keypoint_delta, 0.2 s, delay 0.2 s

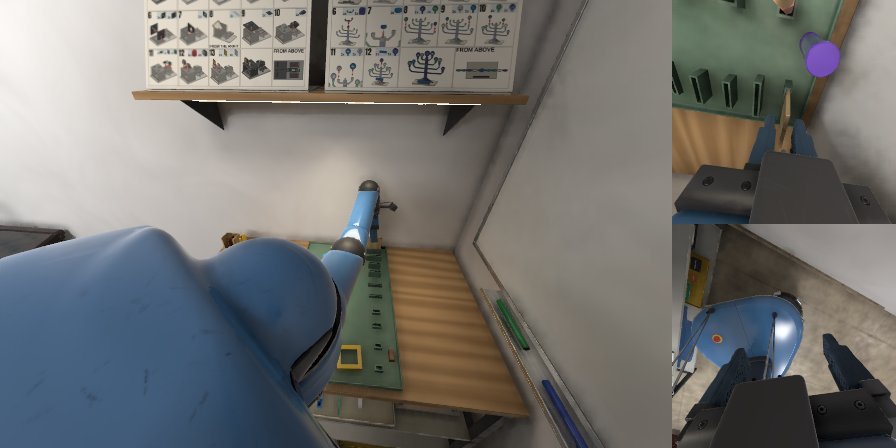R 278 763 -176, 0 100 0, 50 0 -87, 94. L 162 593 749, 17 98 -1, 10 0 99, 23. Base. Head 60 35. Camera 1471, 0 57 82, 100 0 0

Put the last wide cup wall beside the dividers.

L502500500495500478500500523 B500500500
